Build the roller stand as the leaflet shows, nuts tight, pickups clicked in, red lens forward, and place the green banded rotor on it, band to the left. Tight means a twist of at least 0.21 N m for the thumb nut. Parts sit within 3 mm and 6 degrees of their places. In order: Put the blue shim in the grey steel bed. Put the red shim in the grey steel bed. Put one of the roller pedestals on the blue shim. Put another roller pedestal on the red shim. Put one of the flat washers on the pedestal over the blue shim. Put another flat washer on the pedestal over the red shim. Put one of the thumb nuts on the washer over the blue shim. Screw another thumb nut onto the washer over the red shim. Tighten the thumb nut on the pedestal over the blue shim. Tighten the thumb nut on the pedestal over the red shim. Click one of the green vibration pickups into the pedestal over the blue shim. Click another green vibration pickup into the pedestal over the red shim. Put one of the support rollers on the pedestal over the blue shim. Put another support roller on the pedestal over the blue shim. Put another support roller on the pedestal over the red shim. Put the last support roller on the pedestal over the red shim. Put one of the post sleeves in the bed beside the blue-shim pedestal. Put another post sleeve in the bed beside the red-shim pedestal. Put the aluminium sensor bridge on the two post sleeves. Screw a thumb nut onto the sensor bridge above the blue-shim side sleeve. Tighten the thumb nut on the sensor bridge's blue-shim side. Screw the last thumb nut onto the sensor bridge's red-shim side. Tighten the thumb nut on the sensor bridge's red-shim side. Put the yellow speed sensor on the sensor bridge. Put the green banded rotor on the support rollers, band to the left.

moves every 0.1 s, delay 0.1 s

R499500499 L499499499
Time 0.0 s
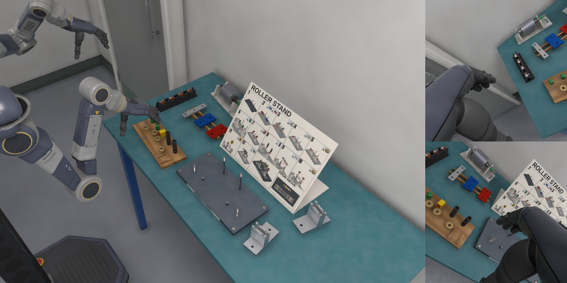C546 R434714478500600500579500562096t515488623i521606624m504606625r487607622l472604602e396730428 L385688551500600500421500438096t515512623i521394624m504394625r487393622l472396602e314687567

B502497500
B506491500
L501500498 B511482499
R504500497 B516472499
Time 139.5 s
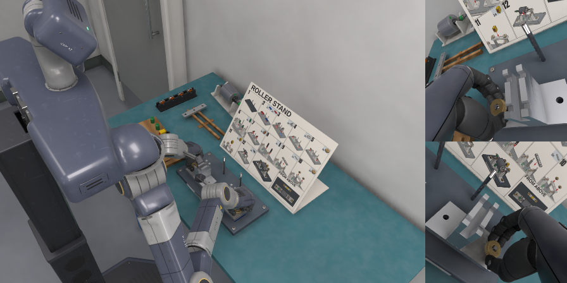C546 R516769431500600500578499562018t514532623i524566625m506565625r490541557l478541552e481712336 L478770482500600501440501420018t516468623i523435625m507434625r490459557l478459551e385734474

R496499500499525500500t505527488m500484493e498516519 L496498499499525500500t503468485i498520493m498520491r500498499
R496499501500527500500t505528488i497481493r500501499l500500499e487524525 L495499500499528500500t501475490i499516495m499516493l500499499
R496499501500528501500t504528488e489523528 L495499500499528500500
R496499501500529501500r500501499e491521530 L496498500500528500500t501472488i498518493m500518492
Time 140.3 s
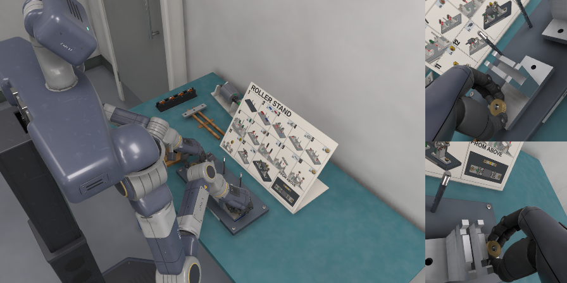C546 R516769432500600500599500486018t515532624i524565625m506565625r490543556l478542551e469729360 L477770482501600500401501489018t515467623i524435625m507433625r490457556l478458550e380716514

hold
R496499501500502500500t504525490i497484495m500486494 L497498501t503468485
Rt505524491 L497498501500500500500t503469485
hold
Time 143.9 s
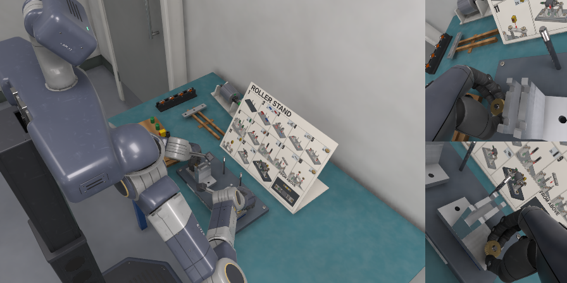C546 R516769431500600500559500581017t514533623i525565625m506565625r490540563l479540556e491702333 L478770481499600500463500407017t517467623i525435625m505434625r490460562l479461556e392733480

R496499500500526500500t506534483i496477491m498479490r500500497l500500498 L498499498499525499500t502468484m500520491r500500497l500500498e466503424
R495499500499526500500t506532486i499480493m495481492r500500497l500500498 L498498498500525499500t501470486i497519493m499519492l500500498
R495499500499527500500t508527489i499483494m496483493l500500498e486526522 L496499498501527499500t501472487i497517494m500517492r500499498l500499498
R495499501500528500500t509523491i498484495m499485493r500501497l500501498e493521523 L496499499501529499500t501475490i497516495m501516493r500499498l500499498
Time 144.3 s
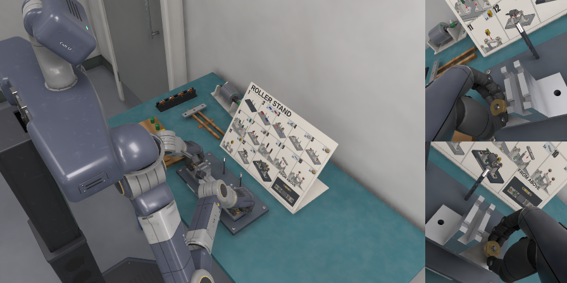C546 R516769431500600500588500547018t512532623i525566625m506564625r490540559l479540553e480716340 L478770482500600500428500431017t516467623i525435625m505434625r490460558l479460553e381733452

R495499501500528500500t508519493i497486496m500488495 L496499500501529500500t501477491i497515495m500515493
R495499502500528501500t507518494i498487496l500501499 L496499500500529500500t501479491i497514495r499499499l500499499
R496499503500528501500t506517494i497485495r500501499l500501499 L496499500500529500500t501480492i497513496m500514494
R496499503499529500500t505518494 L497499500500528500500r500499499
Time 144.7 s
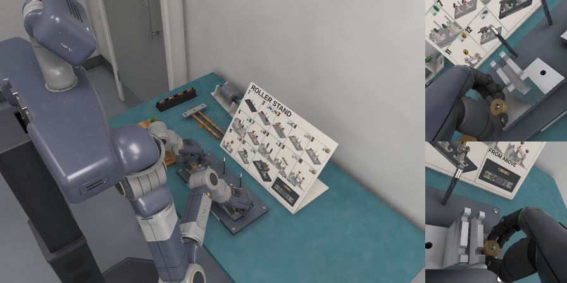C546 R516769431500600501600500507019t514531624i524566626m506563625r490541557l478541551e473725352 L477770482500600501405500467018t516467623i525434625m505434625r490459557l478459551e379732450

R496499504499528500500t506521493i498484495m499488495r499501499 L497499501499528500500t501475490i497517494m500517493r500498499
R496499503500521500500t506526490i498482494m499486494r499502499 L497499501499522499500t502472488i497518494m499518492
R495499503t507529488i497481493m499485493 L497499500t502471487i496519493m500519491
R496499503500502500500 L497499500500503500500
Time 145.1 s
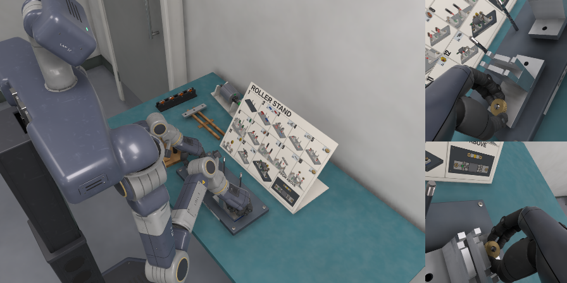C546 R516769431500600500598500478018t514531624i524565625m505563625r490543556l478542551e464732364 L477770482501600500400501496018t516467623i524435625m505434625r490457556l478459551e381733453

Rt507528489 Lt502472488m500518492
hold
Rt507527489i498482494m500487494 Lt501473488i498517494m499517492
R497499502501498500500t503513496i499491497m501494497 L498499500500498500500t501487496i499508498m501508497
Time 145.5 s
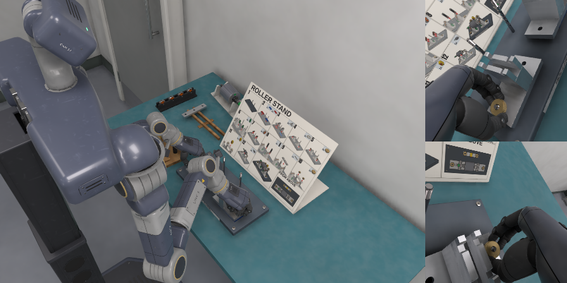C546 R516769431500600499597500478018t514531624i523565625m505562625r490543556l478542551e464732365 L477770482501600500400501497018t516467623i523435625m505434625r490457556l478459551e381733454

R500499501501495500500t500499500i500501500m501500500 L501499501500495500500t501500500i500499500m501500500
R501499502500483500500t500498500i500501500m500502500e515491479 L502499500500483500500t500502500i499498500m501498500
R501499502500467500500t500498500i500503500m499503500 L501500500500467500500t500502500i499497500m500497500e497498490
R500499500500458500500t501498500i500504500m499503500 L500500500500458500500t500502500i500496500m500496500e502496480
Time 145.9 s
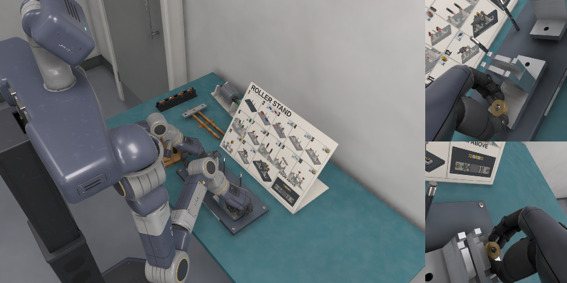C546 R517769432500600500600500504024t513527624i523567625m505565625r490543556l478542551e471727355 L478770482500600500404500471024t515471624i524432625m506432625r490457556l478459551e380733452

R499500499500455500500t501496500i500504500m500505500r500498502l500499502 L500499499500455500500t501506500i500495500r500501502l500501502e508498484
R499500498501457500500t501496500m501505500r500499504l500499503 L501498499500457500500t501506500i500498500r500501504l501503503e513501499
R499499499501462500500i501501500r500498507l501498506 L500499500500462500500r500503505l500502505
R499498500501467500500i501500500m501501500l501499504 L498501502501466500500t499501500r500501506e521497485
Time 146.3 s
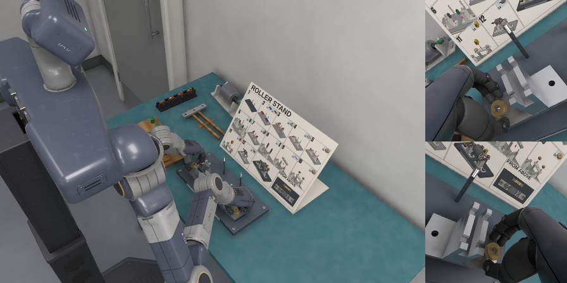C546 R517769432500600500583500556032t514523624i523571625m505570625r490542559l478541553e487710337 L478770482500600500434500425033t516477624i524428625m506429625r490458559l479461554e385733450

R498499500500466500500m501500500r500500503l500500503 L497501501500466500500l500500502
R498500499500461500500r500500502l500500502 L499499499500462500500r500499503l501500502
R500499499501463500500r500499503e552435509 L500499499500464500500r500500502
R502498500501479500500 L501498499501479500500l501500502
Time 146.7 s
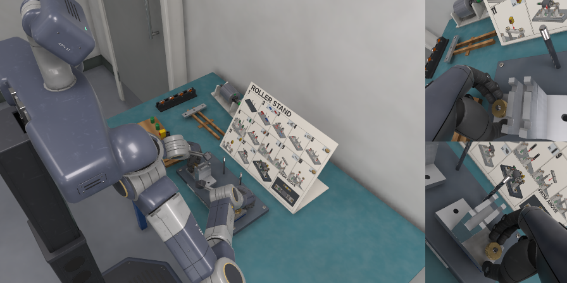C546 R516769431501600499541500591033t515522624i524571625m506571625r490541564l478540558e507685336 L478770482500600500483500401033t515477624i523429625m506429625r490459564l479461557e400726432

Rl501500501 L499499500501493500500r500501501l500500502
hold
L497500500t501501501r500500501
Rl500499501
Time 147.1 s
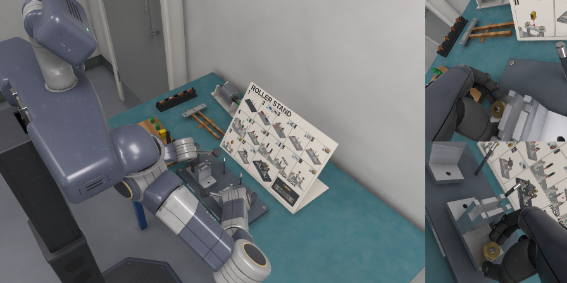C546 R517769432500600500531500595033t515522624i524571625m506571625r490540566l479540559e509682337 L478770482500600500495500400033t515477624i523429625m506429625r490460566l479461560e402725431

hold
hold
hold
R499499500
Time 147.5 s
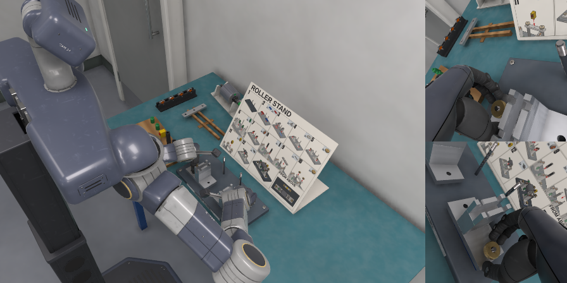C546 R517769432500600500531500595033t515522624i524571625m506571625r490540566l478539560e509682337 L479770482500600501495501400033t515477625i523429625m506429625r490460566l479461560e402725431

hold
hold
R498500500t500501500i500498500m500499500 Lt500497500i500501500m500502500
R498500501t500509500i500495500m500496500 L499499499499499499500t500493500i500505500m500505500
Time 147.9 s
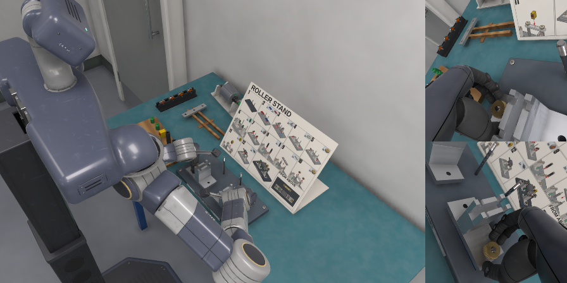C546 R517769431500600500531500595032t515523624i524570625m506570625r490540566l478539560e509682337 L478770482500600500495500400031t515476625i523430625m506430625r490460566l479461560e402725431

Rt500504500i500495500m500496500
R498499500500499500500t500504500i500495500m500496500 Lt500494500i500505500m500505500
R498499498t500498500i500495500m500496500 L498500498t500499499i500505500m500505500
R497499496500502500500i500499500m500496500 L498500496500502500500t501490497i500504499m500504498r500500499
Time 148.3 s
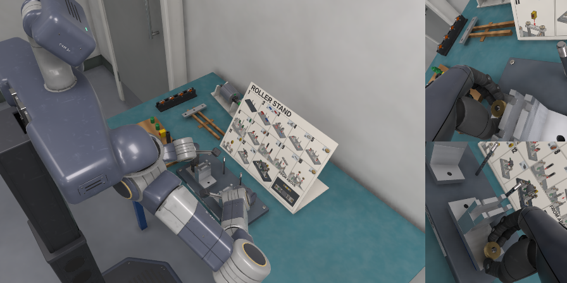C546 R517769431500600500530500595024t515526624i524566626m506566625r490540566l478539560e509682337 L478770482500600500496500400022t515471625i524434626m506434626r490460566l479461560e401725430

R496500496499512500500t501514496i499492497m500494497r500500499l501501499 L498500495500512500500t502475490i498512496m500512494r500500497l500500498
R496500497499522500500t503530489i497484494m499487493r500500497l501500497 L497500496500523500500t504463483i497519493m499518491l501500497e474513522
R496500498500528500500t505541480i496477491m499479490l501500497 L496500497500528500500t505462481i497522492m499521490r500500497e469516533
R497499499500529500500t506537481i496477491m499478490r500500497l501500497 L496500498500529500500t504462480i497523490m500522489r500500497l501499497
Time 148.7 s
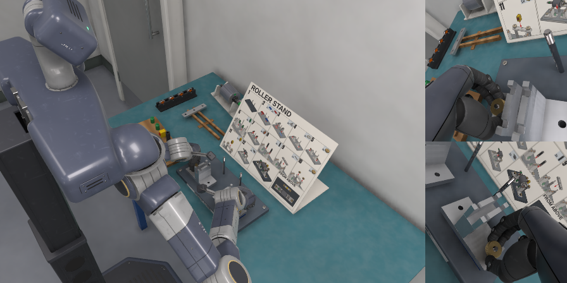C546 R516769431500600501559500581018t514533623i523565625m505566625r490540563l479539557e494698333 L478770481500600500464501407017t517466623i525434625m504434625r490460563l479461557e392729439

R498499499499529500500r500500497l501500497 L496499499499529500500t503464481r500500497
R498499499499529500500 L498499499499529500500t501466483i496523491m500521490r500500497l500500498e478506524
R498499499499529500500t506535482m501479490r500500497l500500498e481528520 L498499498499529500500t501468484i495521492m498520491r500500497l500500498
R498499499499529500500t505533484i498477491m502481491r500501497l500500498e490522523 L497499498500528500500t501470486i495518494m499518492l500499498
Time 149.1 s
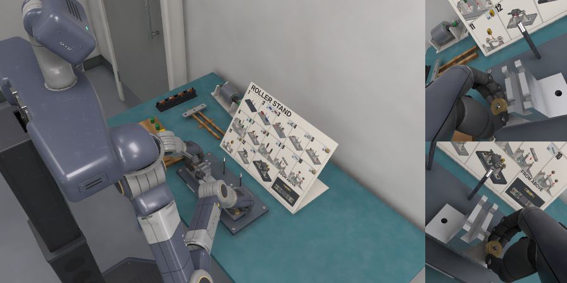C546 R516769432500600500587500549017t515533623i523566625m503565625r490540560l479539554e480714338 L477770482500600500428500430017t517466623i525434625m504435625r490460559l479460554e382732449

R497499500499529500500t504530486i498478492m502482492l500501498e496519525 L497499499500528500500t500474488i496517494m501516493r500499497l500499498
R497499500500529500500t503529487i497480493m501484493r500501498 L497499500500529500500t500475489l500499498
R497499501500529500500t503526488i495482493m500484493r500501498l500501499 L497499500500529499500t499476490i497517494m501516493
R497499501499529500500t503524490i496484494m500486494l500501499 L497499500500528499500r499499499l500499499
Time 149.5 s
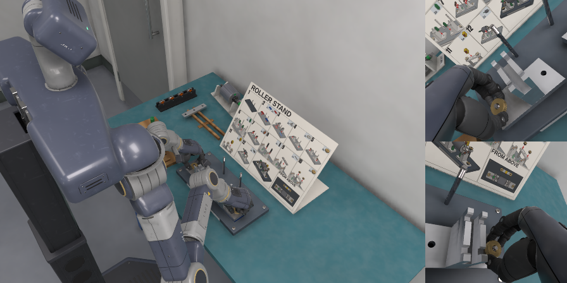C546 R516769432500600500600500509018t515532623i524565625m506565625r490541557l479540552e475723350 L477770482501600500406501466017t517466623i524434625m505434625r490459557l478459551e379731448

R497499501499528500500t503522491r500501499 L497499500500528500500
R497499501500526500500m500487494r500501499l500501499 L497499500500527500500t499474489i497518494r499498499
R496499501500517500500t503524491r499501499 L497499500500517500500t499472488i497519494m501517493
R496499500t504526489i497483494m500485494r499501499 L497499500500507500500t500471487i497519493m501518492
